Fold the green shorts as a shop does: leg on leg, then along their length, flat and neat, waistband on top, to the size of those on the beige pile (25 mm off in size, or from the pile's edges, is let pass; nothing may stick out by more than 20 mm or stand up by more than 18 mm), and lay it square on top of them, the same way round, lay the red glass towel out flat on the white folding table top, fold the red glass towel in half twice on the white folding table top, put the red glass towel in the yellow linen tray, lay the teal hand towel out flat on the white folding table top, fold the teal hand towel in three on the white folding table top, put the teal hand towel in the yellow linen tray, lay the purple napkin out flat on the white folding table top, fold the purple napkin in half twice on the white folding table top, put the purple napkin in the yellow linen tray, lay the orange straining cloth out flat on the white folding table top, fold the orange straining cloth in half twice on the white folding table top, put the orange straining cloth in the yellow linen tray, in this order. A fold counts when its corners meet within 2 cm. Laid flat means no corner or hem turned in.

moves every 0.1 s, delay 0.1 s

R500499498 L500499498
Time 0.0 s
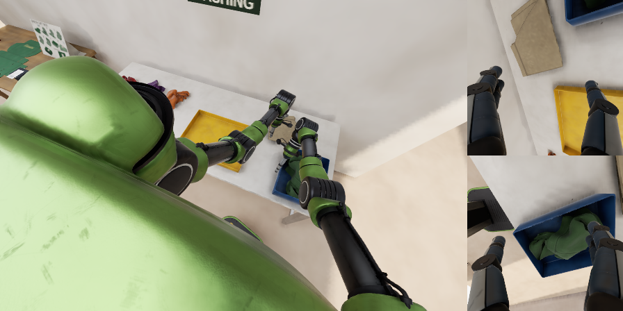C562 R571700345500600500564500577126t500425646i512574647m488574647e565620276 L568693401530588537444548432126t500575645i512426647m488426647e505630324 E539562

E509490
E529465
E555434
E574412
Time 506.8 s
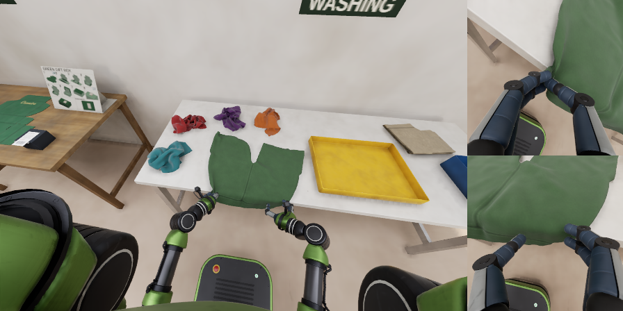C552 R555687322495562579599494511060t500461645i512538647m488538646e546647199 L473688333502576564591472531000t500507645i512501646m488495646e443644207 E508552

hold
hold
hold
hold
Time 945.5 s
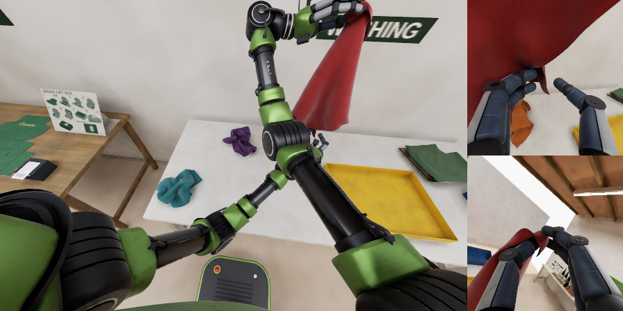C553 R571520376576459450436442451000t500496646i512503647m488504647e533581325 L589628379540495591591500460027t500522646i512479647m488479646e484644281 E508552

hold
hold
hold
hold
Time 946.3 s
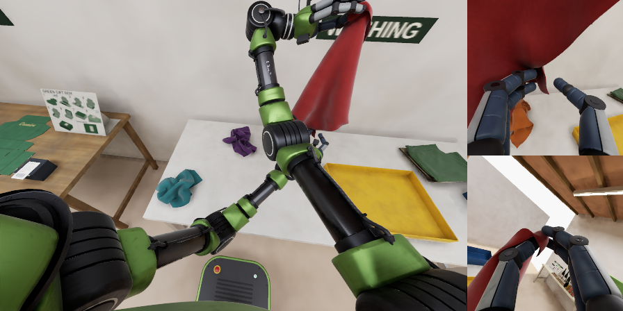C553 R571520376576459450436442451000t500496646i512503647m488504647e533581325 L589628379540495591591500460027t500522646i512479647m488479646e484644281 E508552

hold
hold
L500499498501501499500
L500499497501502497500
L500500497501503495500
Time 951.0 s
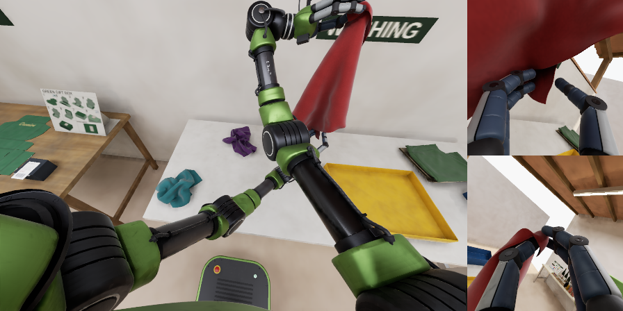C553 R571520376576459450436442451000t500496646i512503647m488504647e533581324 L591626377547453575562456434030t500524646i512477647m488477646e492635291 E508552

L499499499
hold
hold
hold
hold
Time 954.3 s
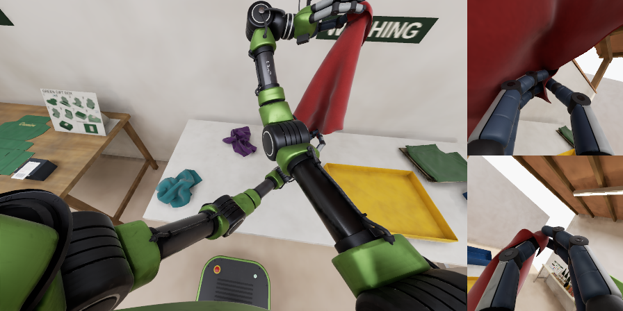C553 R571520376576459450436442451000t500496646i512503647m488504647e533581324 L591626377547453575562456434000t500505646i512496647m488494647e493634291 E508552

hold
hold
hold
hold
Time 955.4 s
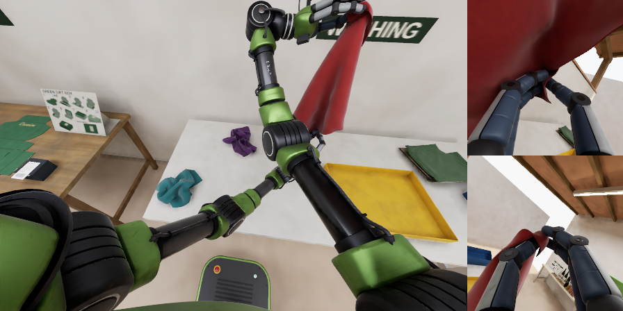C553 R571520376576459450436442451000t500496646i512503647m488504647e533581324 L591626377547454575562456435000t500505646i512496647m488494647e492635291 E508552

R499501501500501500500 L499498486499499509500
R499501502 L499498484499499510500
R500501502 L498498484499499511500
R500501502 L498499484498499511500
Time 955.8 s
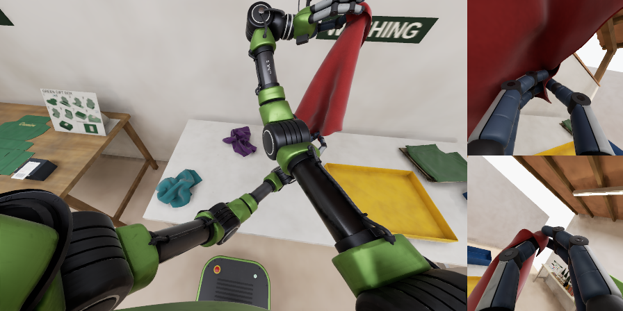C553 R571521377576459449435441451000t500496646i512503647m488504647e533580325 L592626373551459576566462435000t500505646i512496647m488494647e487640286 E508552

R500502503 L497499484498499511500
R500502503 L497499484498499511500
R500502503 L496498484499500511500
R500503503 L496498483499500510500
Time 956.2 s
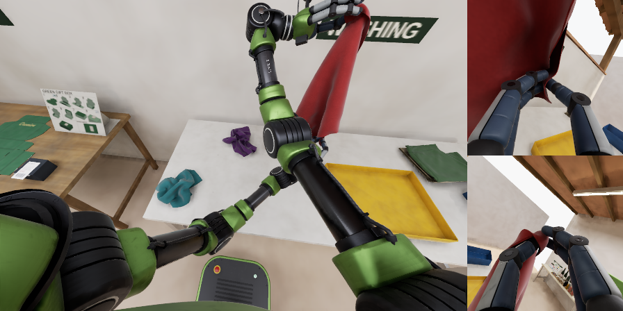C553 R571522378575459449435441451000t500496646i512503647m488504647e534578325 L591626368555468577572470437000t500505646i512496648m488494647e482646280 E508552

R500503503 L495499483500501510500
R501504504 L494499482501502510500
R501504504 L493499482501502510500
R501504504 L491499482501503510500
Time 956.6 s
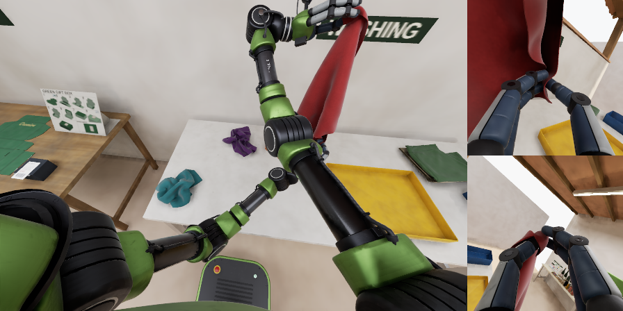C553 R571523380575459449435441451000t500496646i512503647m488504647e534577325 L590626362559476577574479436000t500505646i512496648m488494647e477649275 E508552

R501504504 L491499482501503510500
R501504504 L489500483501503510500
R500505504 L489500484501503510500
R500504503 L488500486501503510500
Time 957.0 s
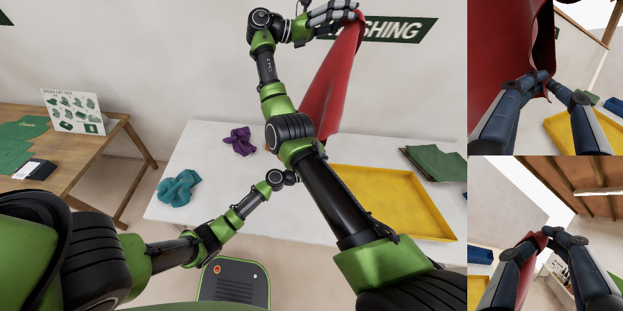C553 R572525382575459449435441451000t500496646i512503647m488504647e535575326 L587626357564482575574488434000t500505646i512496648m488494647e473652272 E508552

R500504503 L487500488501503510500
R501502502 L486500492501503509500
R501502502 L484499494501503507500
R501501502500499500500 L482499496501504505500
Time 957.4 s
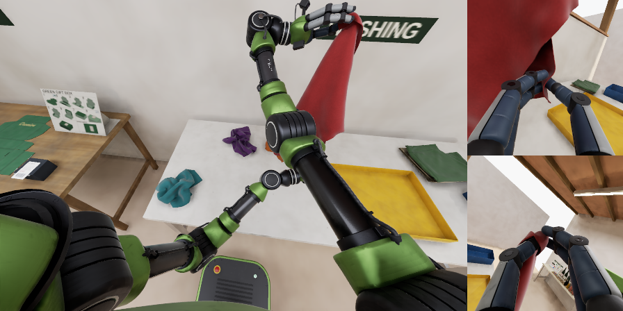C553 R572527384575459449435441451000t500496646i512503647m488504647e535573326 L583626352568489572572498431000t500505646i512496648m488494647e468653269 E508552

R501501502 L481499497502504503500
L481499498502504503500
R501500500501499500500 L481500499501503502500
L481499500501503502500
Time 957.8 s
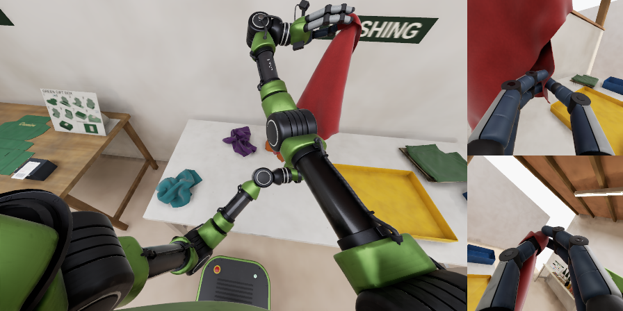C553 R572527386576459450436441451000t500496646i512503647m488504647e535572326 L577626352572492569569503428000t500505646i512496648m488494647e465655268 E508552

R501500500500499500500 L480499500
R501500499500499500500 L480499500501502502500
R501500499 L480499500501503502500
R501500499 L480499501
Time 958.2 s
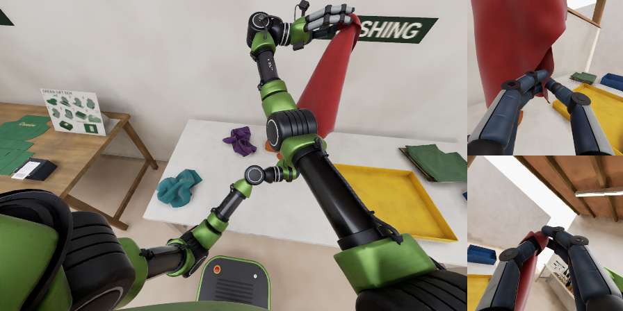C553 R573528386576459450436441450000t500496646i512503647m488504647e535572326 L570626352574493566567505426000t500505646i512496648m488494647e461655266 E508552

R501500499500499500500 L480500500501502501500
R501500499 L481500501501502501500
L481500501501502502500
R501499498 L481499502501502502500
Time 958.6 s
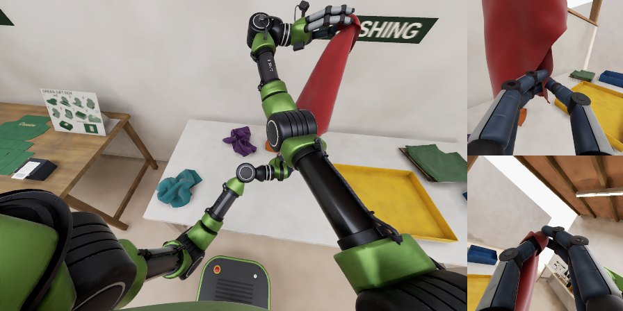C553 R573528387577459451437441450000t500496646i512503647m488504647e536573326 L563627352576493564565507424000t500505646i512496648m488494647e458656265 E508552

L481500501501502501500
R502499498 L484500501500502501500
R501499498500499500500 L488500500
L493499500
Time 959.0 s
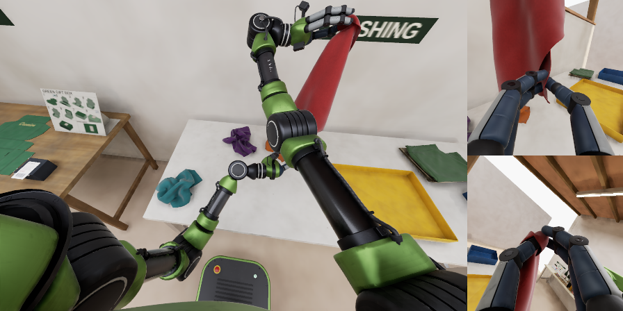C553 R573528387577459451437441449000t500496646i512503647m488504647e536573326 L557627353578494562562508422000t500505646i512496648m488494647e456657264 E508552

hold
L499500499501500500500
hold
hold
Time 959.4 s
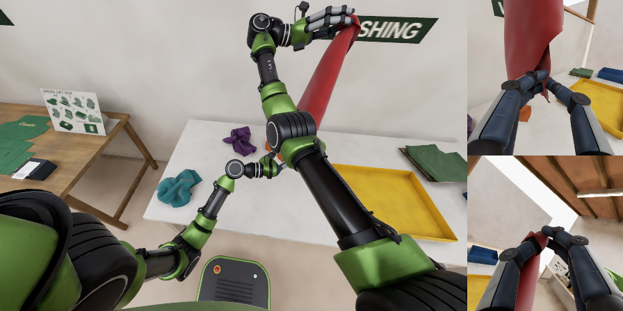C553 R574528387577459452437441449000t500496646i512503647m488504647e536574326 L555626354578494562562508422000t500505646i512496648m488494647e455657264 E508552

hold
hold
hold
hold
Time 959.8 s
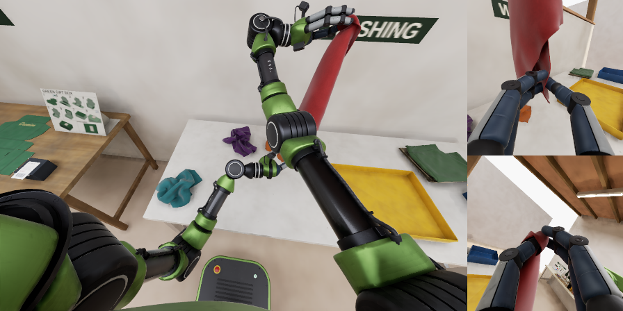C553 R573528387577459452437441449000t500496646i512503647m488504647e536574326 L555627354578494562562509422000t500505646i512496648m488494647e455657264 E508552

hold
hold
hold
hold
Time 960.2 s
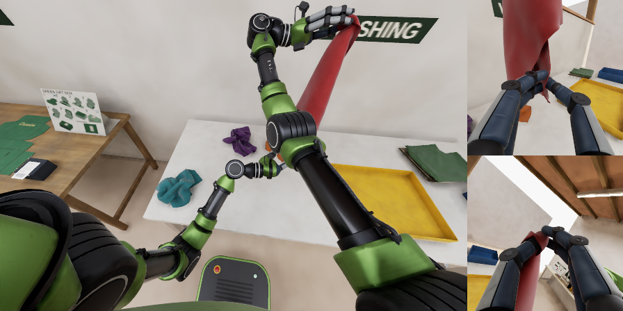C553 R574528387577459452437441449000t500496646i512503647m488504647e536574326 L555627354578494562562509422000t500505646i512496648m488494647e455657264 E508552

hold
hold
hold
hold
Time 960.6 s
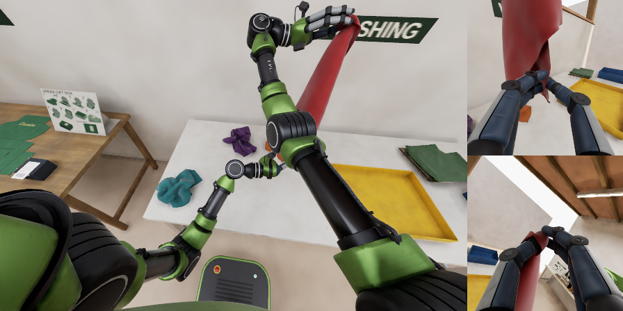C553 R574528387577459452437441449000t500496646i512503647m488504647e536574326 L555627354578494562562509422000t500505646i512496648m488494647e455657264 E508552

hold
hold
hold
hold
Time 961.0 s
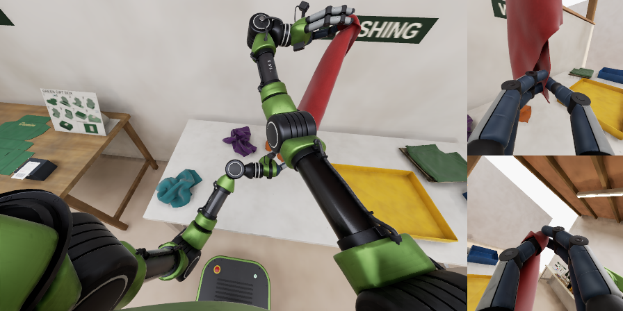C553 R574528387577459452437441449000t500496646i512503647m488504647e536574326 L555627354578494562562509422000t500505646i512496648m488494647e455657264 E508552

hold
hold
hold
hold
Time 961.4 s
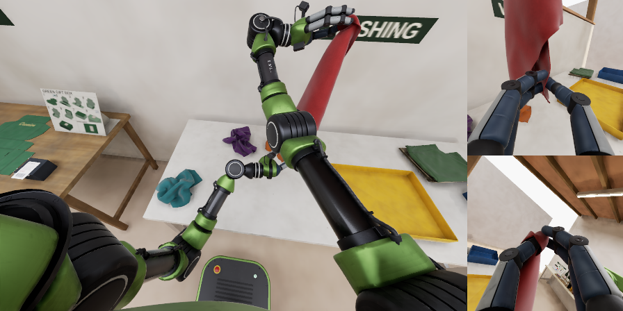C553 R574528387577459452437441449000t500496646i512503647m488504647e536574326 L555627354578494562562509422000t500505646i512496648m488494647e455657264 E508552

hold
hold
hold
hold
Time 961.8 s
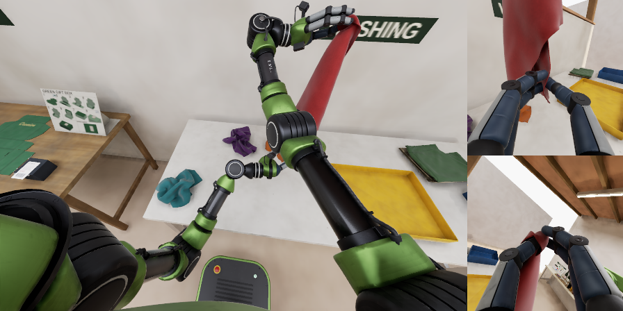C553 R574528387577459452437441449000t500496646i512503647m488504647e536574326 L555627354578494562562509422000t500505646i512496648m488494647e455657264 E508552

hold
hold
hold
L497499499
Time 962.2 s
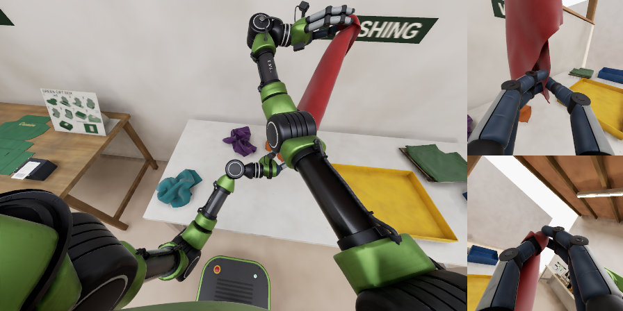C553 R574528387577459452437441449000t500496646i512503647m488504647e536574326 L555627354578494562562509422000t500505646i512496648m488494647e455657264 E508552

R501499498501499500500 L493499499500500501500
R501500498501498501500 L487498500501501502500
R501501499500497501500 L484498501502501503500
R501502499500497501500 L482497501502501503500
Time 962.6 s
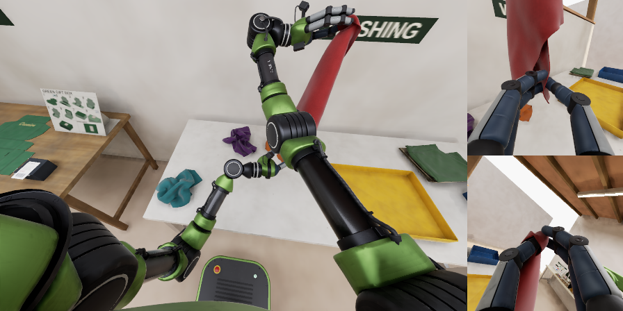C553 R574528387578459453438441448000t500496646i512503647m488504647e536575326 L553626354579495562562510422000t500505646i512496648m488494647e455657264 E508552

R502503499500497500500 L482497502502500503500
R502503499500497500500 L482497501502500503500
R503503499500496501500 L482496502502500503500
R503503498500496501500 L482496501502501503500
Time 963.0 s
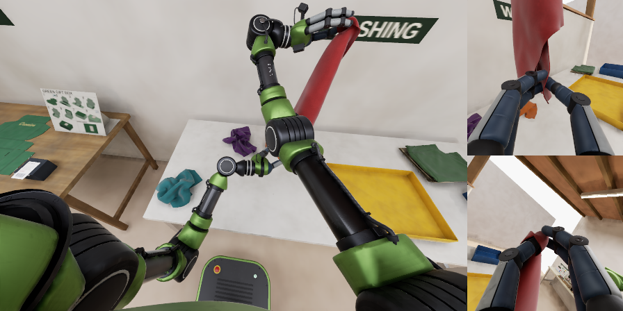C553 R574530387580460456440441446000t500496646i512503647m488504647e535578325 L547625355579496561561514422000t500504646i512496648m488494647e453657263 E508552

R503504498500496501500 L481495502502501503500
R504504499500496501500 L481494502502501503500
R504505499500496501500 L482494502502500503500
R504505498 L482493501502500503500
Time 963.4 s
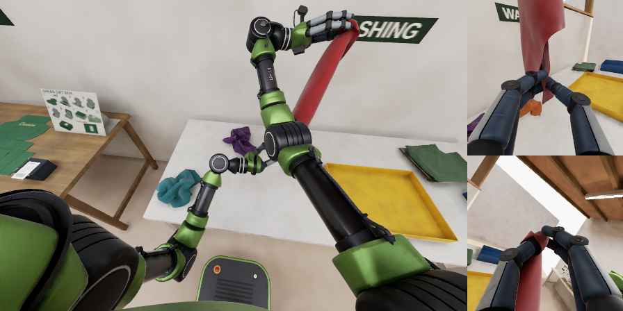C553 R575531388583461460444439443000t500496646i512503647m488504647e535582325 L540624356580497560559518422000t500504646i512496648m488494647e452657263 E508552

R504506498500497501500 L482493501502501503500
R505507498500496501500 L482492501502501503500
R505507499500495501500 L483492501503501503500
R505507499500495501500 L484491501503500504500
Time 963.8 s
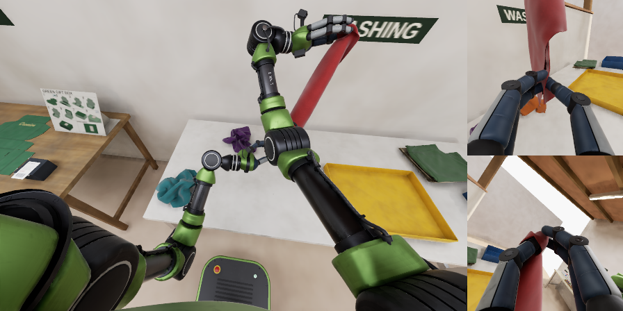C553 R577534388585462463447439441000t500496646i512503647m488504647e536586324 L534622357581499559558521421000t500504646i512496648m488494647e451657264 E508552

R505508498500495501500 L484491501503500504500
R506508498499493501500 L485491501503499504500
R506509498499491502500 L486491500504499503500
R506509498498490502500 L487490500504498503500
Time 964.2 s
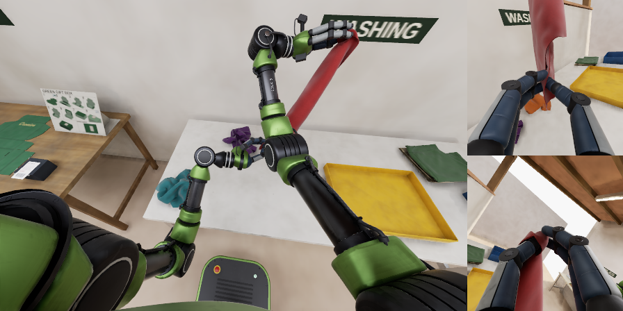C553 R578537388588463469452438438000t500496646i512503647m488504647e536592322 L528619357581501559557527422000t500504646i512496648m488494647e451657266 E508552

R506509497498489502500 L487489499504498503500
R507510497498489502500 L487488499504498504500
R508510497499489502500 L487488499504498504500
R509511497499490502500 L488487499505498504500
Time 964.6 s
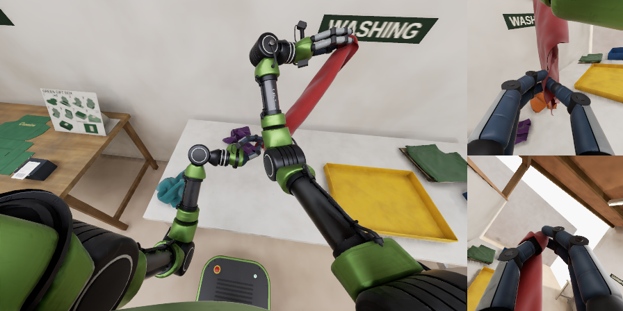C553 R581540388592465482462435434000t500496646i512503647m488504648e537601319 L523616358579501561557533425000t500504646i512496648m488494647e450657266 E508552

R509511497499490502500 L488487499505497503500
R509512497498490502500 L489487498504497503500
R509512497498489502500 L489487497504498503500
R509512496498489502500 L490486497504498503500
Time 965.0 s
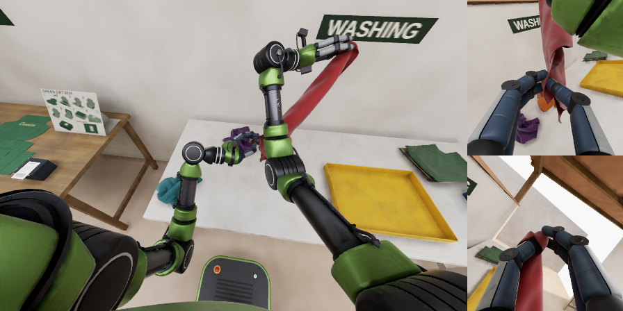C553 R584544388594467494472433431000t500496646i512503647m488504648e539609316 L519612358577501563558539429000t500504646i512496648m488494647e450656267 E508552

R509512496498489502500 L490486497504498503500
R510513497498490503500 L491485498504498503500
R510513497498490503500 L492485498504498504500
R509514497498490502500 L494484498505498504500
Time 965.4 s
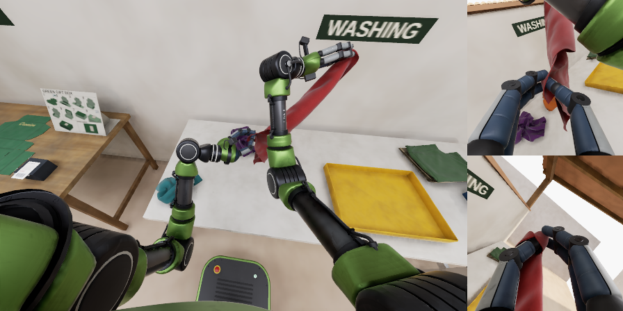C553 R587549388595469507483431430000t500496645i512503647m488504648e541616312 L515607357576501565558544432000t500504646i512496648m488494647e450656269 E508552

R508514497498489502500 L496484498505497503500
R508514496498489502500 L496484497505496503500
R508514495497490502500 L497483497505496503500
R508516495496490502500 L497482496505495504500
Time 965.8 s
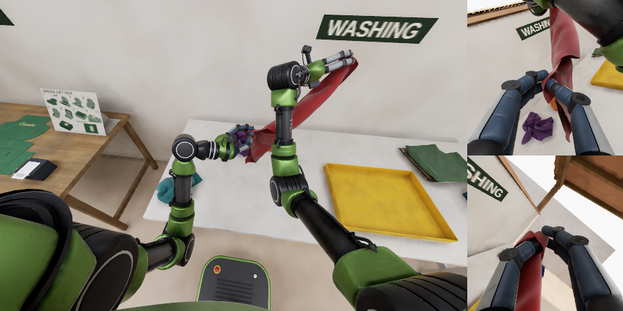C553 R590554388594472520494429430000t500496645i512503647m488504648e544622308 L513602357573500568558551437000t500504646i512496648m488494647e450655272 E508552

R508517495496491502500 L498481497505495504500
R508517496497491502500 L498481497505495504500
R508516495497491502500 L498482497506495503500
R507516495496491502500 L498482497506495503500
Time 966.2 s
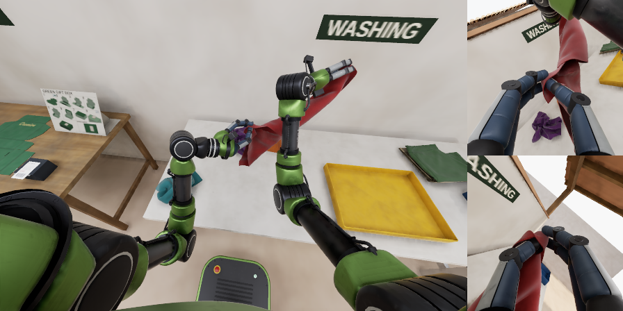C553 R592560387592476532504426433000t500496645i512503647m488504648e548628303 L512595357569499572559557443000t500504646i512497648m488494647e452655275 E508552

R507516495496491501500 L498482496505495503500
R507517495496491501500 L498481496505496503500
R506517495497491501500 L498481497505496503500
R506517494497491502500 L499481497505496503500
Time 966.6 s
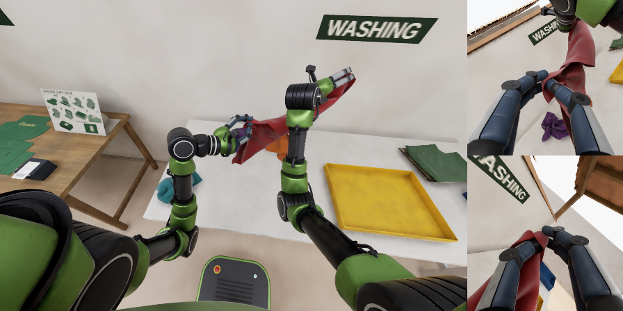C553 R595566386588479543512423438000t500496645i512503647m488504648e551633299 L511589356565497576560563450000t500504646i512497648m488494647e453653279 E508552

R506517494497492502500 L499481497505495503500
R506517495497492502500 L499481496504495503500
R506517495497492501500 L499482497504496503500
R504514495497493501500 L500485498504497503500
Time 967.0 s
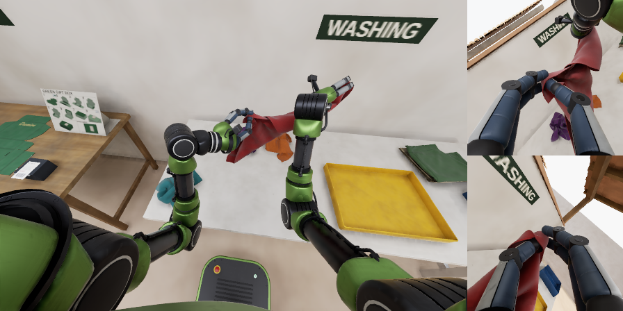C553 R596573385583483553520421442000t500496645i512503647m488504648e554638293 L511583355561495579560568457000t500504646i512497648m488494647e456652283 E508552

R503511496498495501500 L501488499503498502500
R502505497499497501500 L500493499502498501500
L500496499
hold
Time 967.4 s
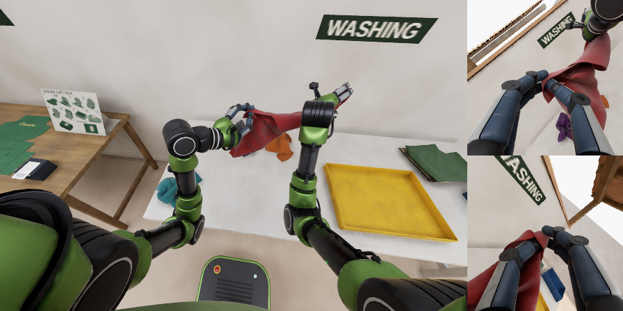C553 R598577384580486559525420446000t500496645i512503647m488504648e556640290 L511578355559494581560571462000t500504646i512497648m488494647e458650287 E508552

hold
hold
hold
hold
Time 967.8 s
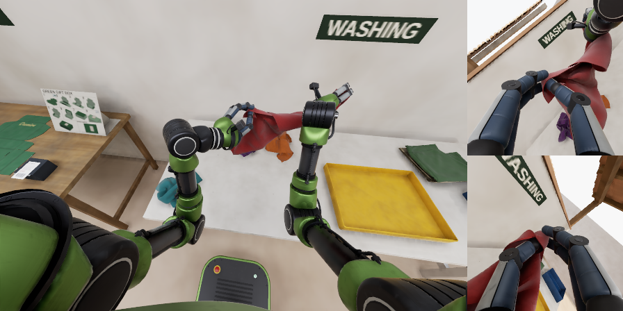C553 R598577384579486559526420446000t500496645i512503647m488504648e557640290 L511578355558494581560571462000t500504646i512497648m488494647e458650287 E508552

hold
hold
hold
hold
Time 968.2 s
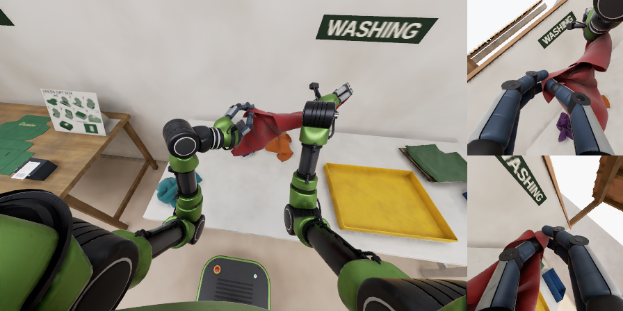C553 R598577384579486559526420446000t500496645i512503647m488504648e556640290 L511578355558494581560571462000t500505646i512497648m488494647e458650287 E508552

hold
hold
R498503499 L499497500
R497506498 L499494501501499500500
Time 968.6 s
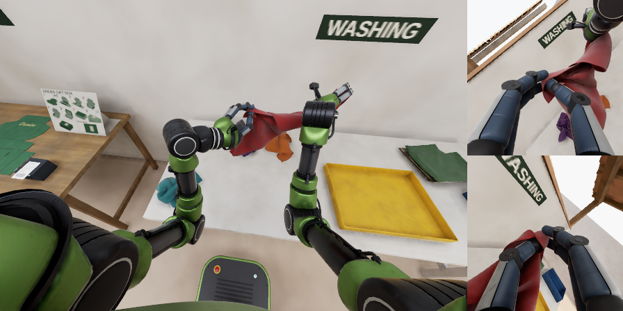C553 R598577384579486559526420446000t500496645i512503647m488504648e557640290 L511578355559494581560571462000t500505646i512497648m488494647e458650287 E508552

R495511497499499501500 L499490502502498500500
R494513497499499502500 L500487503503496500500
R492516496499498503500 L500485503503496500500
R492516496499498503500 L499484504503496500500
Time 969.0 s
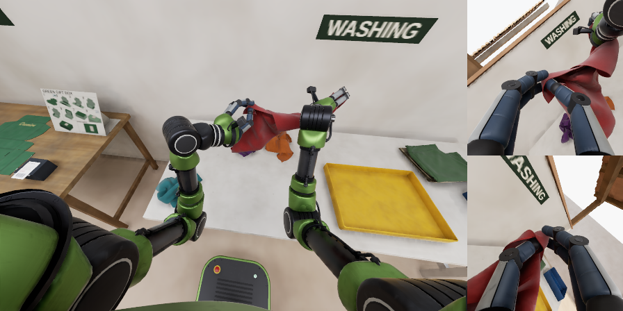C553 R596582384579488560527419447000t500496645i512503647m488504648e556642288 L511575357556492582561572466000t500505646i512497648m488494647e459648290 E508552

R491516496499499503500 L498484504503496501500
R491515496499499503500 L498485504503496501500
R490515496499499503500 L499484504503496500500
R490515496499498503500 L500484504503496500500
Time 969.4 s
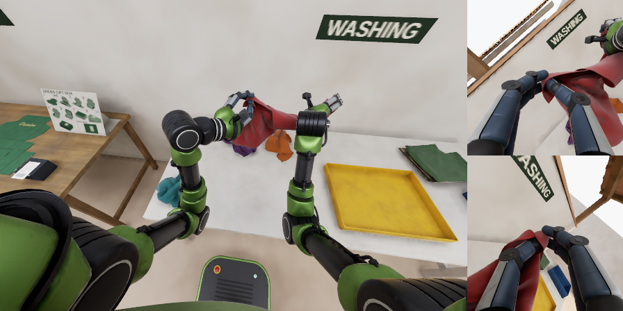C553 R593588383578491561531420449000t500496645i512503647m488504648e555644284 L510569359552490585562573471000t500505646i512497648m488494647e462646294 E508552

R489515496499498503500 L500483504503495500500
R489514496499498503500 L500484504503495500500
R488513497499499503500 L500484504504495500500
R488513497498499503500 L500485504504496501500
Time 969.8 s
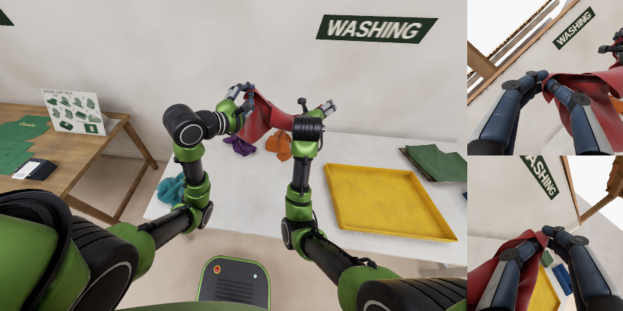C553 R589593382577495563535421451000t500496645i512504648m488504648e554646281 L510564361547487587563574477000t500505646i512497648m488494647e465643298 E508552

R487513496498498503500 L500484504504496501500
R486512495499498503500 L500484505503496500500
R486511495499498503500 L501484505503496500500
R486510496499498502500 L501485504503496500500
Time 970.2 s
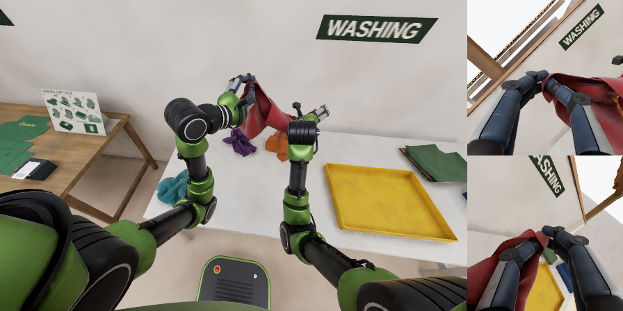C553 R585598381576499565539421453000t500496645i512504648m488504648e553648278 L510558363543483588563575483000t500505646i512497648m488494647e468640301 E508552

R485510496499498502500 L501485504503496501500
R484510496499498502500 L500485504503496501500
R484509496499498502500 L500484504503497500500
R484509496499498502500 L500485504503497500500
